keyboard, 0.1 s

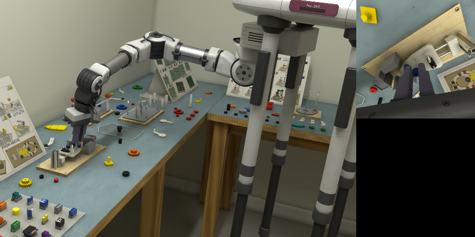R -294 574 1320, -19 97 15, -63 0 -77, 12. Base. Camera 661, 3 34 94, 100 -9 0

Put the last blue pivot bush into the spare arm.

> f1 x12
